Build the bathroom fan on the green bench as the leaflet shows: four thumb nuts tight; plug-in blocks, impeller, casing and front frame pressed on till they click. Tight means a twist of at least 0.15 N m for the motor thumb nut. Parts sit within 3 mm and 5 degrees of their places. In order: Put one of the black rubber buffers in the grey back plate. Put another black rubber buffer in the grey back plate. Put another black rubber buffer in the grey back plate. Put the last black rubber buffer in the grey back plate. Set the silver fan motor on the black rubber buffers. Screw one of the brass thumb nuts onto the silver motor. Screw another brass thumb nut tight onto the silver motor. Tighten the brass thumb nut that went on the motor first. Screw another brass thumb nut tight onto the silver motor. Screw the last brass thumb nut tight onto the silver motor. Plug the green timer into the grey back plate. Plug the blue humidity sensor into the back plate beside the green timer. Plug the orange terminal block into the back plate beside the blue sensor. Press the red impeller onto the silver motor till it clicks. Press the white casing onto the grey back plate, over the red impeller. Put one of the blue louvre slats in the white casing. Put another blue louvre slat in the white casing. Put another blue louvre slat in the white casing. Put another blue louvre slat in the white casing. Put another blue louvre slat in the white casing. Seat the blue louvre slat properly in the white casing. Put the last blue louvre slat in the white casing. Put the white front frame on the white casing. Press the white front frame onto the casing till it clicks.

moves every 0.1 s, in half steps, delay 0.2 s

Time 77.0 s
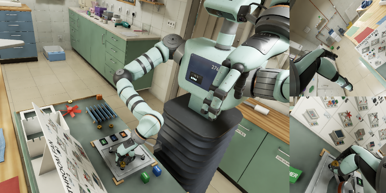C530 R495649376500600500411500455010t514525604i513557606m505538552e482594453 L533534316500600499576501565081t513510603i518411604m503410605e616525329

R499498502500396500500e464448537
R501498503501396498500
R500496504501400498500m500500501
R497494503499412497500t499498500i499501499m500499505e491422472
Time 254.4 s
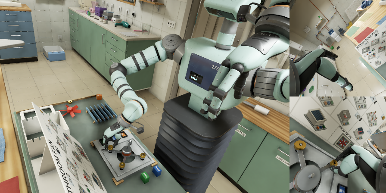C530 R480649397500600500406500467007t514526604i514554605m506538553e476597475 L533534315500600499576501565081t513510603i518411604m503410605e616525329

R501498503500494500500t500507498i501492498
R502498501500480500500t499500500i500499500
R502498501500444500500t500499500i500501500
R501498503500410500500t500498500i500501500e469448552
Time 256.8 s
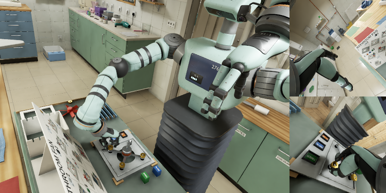C530 R480649396500600500593500536014t513521604i513558605m506537561e478582451 L533534316500600499576501565081t513510603i518411604m503410605e616525329

Rt500503500i500496500
R501496503500504500500
R501496503500512500500i500496500
R501498503500520500500t500503500i500496500
R499498502497544501500t500500501i500499500
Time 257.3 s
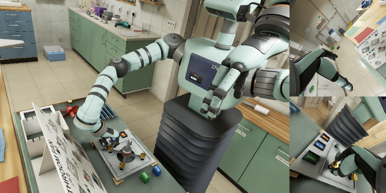C530 R480649396500600500593500535012t513522604i513557605m505536562e478581451 L533534316500600499576501565081t513510603i518411604m503410605e616525329

R500498500497570501500t501513497i502487496m500500499
R499496502498582499500t503528488i505473487m500500497
R497496501498584499500t506539477i508463476
R497496501498580499500m500500497
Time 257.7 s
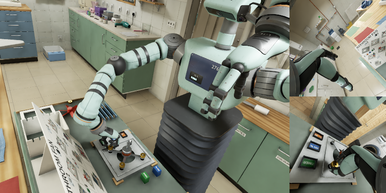C530 R480649396499600500600501503009t512524604i513554605m505536562e474582459 L533534316500600499576501565081t513510603i518411604m503410605e616525329

R497496501498572499500t506538478i508462475m500500497
R497496503498566499500t506536480i508463477
R497496503498560499500t505533482i507466480m500500497
R497496503498558499500t504529486i506470484
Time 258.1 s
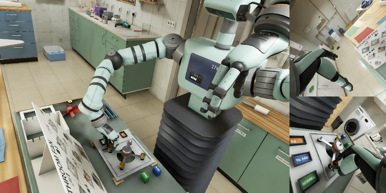C530 R480650396499600501588501452005t513527603i513553605m505537559e469582473 L533534316500600499576501565081t513510603i518411604m503410605e616525329

R496496505499558502500t503524490i505474488m500500498e490470528
R496496505499558502500t501520492i504478491m500500498
R496496505500558500500t500517493i504480492m500500498
R497498507500558500500t499515495i503481493m500501498
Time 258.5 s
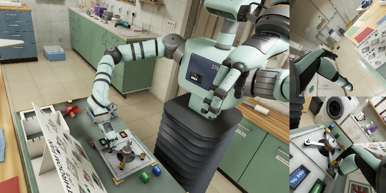C530 R480649396499600501553501415006t514527604i513553605m505537555e467578482 L533534316500600499576501565081t513510603i518411604m503410605e616525329

R499498508499556502500t499516494i503480492
R499496506499556502500t501522491i503472487
R497496507498558499500t501525489i505470485
R497496507497558501500t503529486i505467482
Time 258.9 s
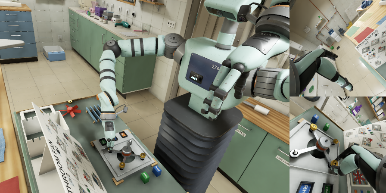C530 R480649396500600501513501401006t514527604i513554605m505537553e466573484 L533534315500600500576501565081t513510603i518411604m503410605e616525329

R497496507499558502500
R497498507499560502500t503527487i506468483
R497498507499564502500t502526488i506470485
R499496508501570503500t501524490i505472487
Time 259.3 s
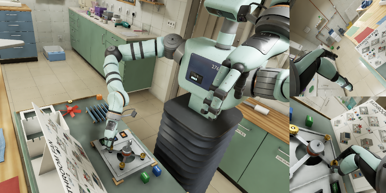C530 R480649396500600500470500405006t514528604i513554605m505538553e468581487 L533534315500600500576501565081t513510603i518411604m503410605e616525329

R499498506501576503500t499522491i505474488
R500498504499582502500t498519492i505475489
R502496505499584502500t498519492i504477490e529544445
R500496504501556503500t497518493i504478491
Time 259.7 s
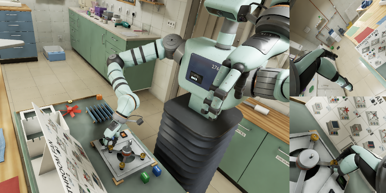C530 R480649397500600500427500432006t516527604i513554605m505538553e472591482 L533534315500600499576501565081t513510603i518411604m503410605e616525329

R500496504501522503500i504476490
Rt499521492i505475489
Rt499523491i503474488
Rt500520492i503477490
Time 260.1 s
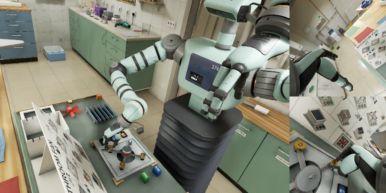C530 R480649397500600500406500467007t514526604i514553605m505538553e476597475 L533534315500600500576501565081t513510603i518411604m503410605e616525329

R500498504500492500500t499509497i502490497
R501498503500484500500t500499500i501500500
R501498503500456500500t500499500i502501500
R501498503502422501500t499498500i501501500
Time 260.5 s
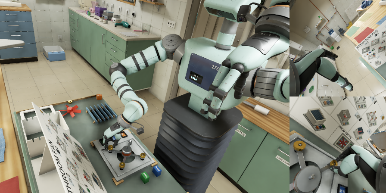C530 R480649396499600500406499467007t514526604i513553605m505538553e476597475 L533534315500600499576501565081t513510603i518411604m503410605e616525329

R501498503500404500500t499498500i501502500e469446552
R501496503501400498500t500497500i501502500
R501496503501400498500
R504496502499400497500
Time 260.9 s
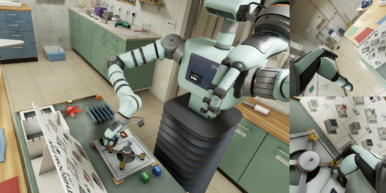C530 R480650397499600501433500425011t514524604i514557606m505538553e471590483 L533534316500600499576501565081t513510603i518411604m503410605e616525329

R502496501499410497500e482424486
R499494502499424497500i501499499e486418463
R496492500498430499500e493452471
R496494500500426500500i500499500e504520486
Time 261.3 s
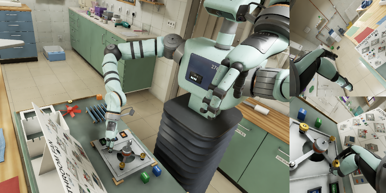C530 R480650397499600502492501400014t514522604i515559606m505538553e466576485 L533534316500600499576501565081t513510603i518411604m503410605e616525329

R500494500500416500500
R504496502499408497500
R502496501499404497500i500498500
R502496501499402497500
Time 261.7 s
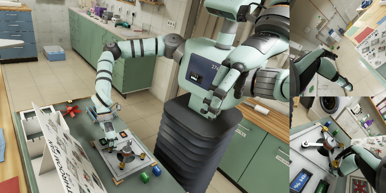C530 R480650397498600501554502416014t514521604i515559605m505538553e467575481 L533534316500600499576501565081t513510603i518411604m503410605e616525329

R503496499501402498500t500499500m500500501
R503498499502402501500
R502498501501402503500t499499500i499500500m500499504
R502496501501412503500i498501500m500499506
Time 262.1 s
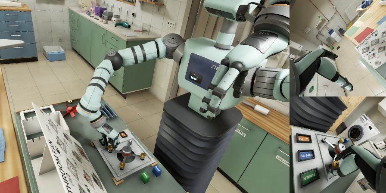C530 R480649397500600499596499474014t514521604i515558605m505538553e471582467 L533534316500600499576501565081t513510603i518411604m503410605e616525329

R501496503503426503500m500499506
R501496503503452503500m500500505
Ri499501500
hold
